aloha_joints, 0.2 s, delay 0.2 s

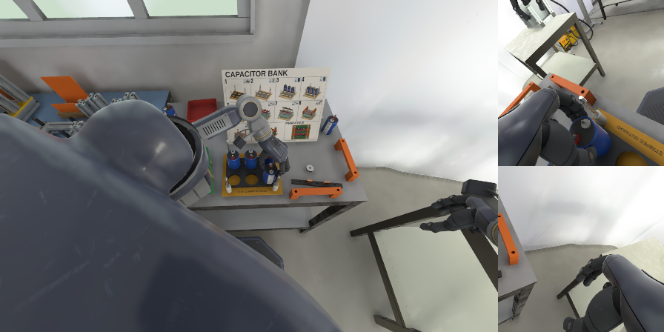R joints 58 60 -65 122 44 -99 52, 458 -216 216, 3 12 -99, 98 -18 0, 57, tips 15 11 125, 24 83 125, 6 83 125, -10 40 66, -22 40 59. L joints 79 52 -87 111 86 -84 -44, 350 187 98, -12 -3 -99, -27 96 0, 43, tips 15 -17 124, 24 -74 125, 6 -75 125, -10 -43 56, -22 -42 51. Torso joints 630. Base. Head 43 60. Camera 82 46 624, 37 34 -86, 68 -73 0
[1.382, 0.910, -1.518, 1.930, 1.499, -1.461, -0.768, 0.44, 0.015, -0.017, 0.124, 0.024, -0.074, 0.125, 0.006, -0.075, 0.125, -0.010, -0.043, 0.056, -0.022, -0.042, 0.051, 1.015, 1.040, -1.128, 2.123, 0.764, -1.720, 0.908, 0.60, 0.015, 0.011, 0.125, 0.024, 0.083, 0.125, 0.006, 0.083, 0.125, -0.010, 0.040, 0.066, -0.022, 0.040, 0.059, 0.630, 0.000, 0.000, 0.000, 0.750, 1.040]

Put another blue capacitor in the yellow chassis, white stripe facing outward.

[1.398, 0.890, -1.545, 1.920, 1.477, -1.450, -0.791, 0.29, 0.017, -0.038, 0.120, 0.023, -0.064, 0.124, 0.006, -0.065, 0.123, -0.010, -0.044, 0.056, -0.022, -0.042, 0.051, 1.015, 1.039, -1.128, 2.123, 0.764, -1.720, 0.908, 0.60, 0.015, 0.011, 0.125, 0.024, 0.083, 0.125, 0.006, 0.083, 0.125, -0.010, 0.041, 0.065, -0.021, 0.040, 0.058, 0.630, 0.000, 0.000, 0.000, 0.747, 1.040]
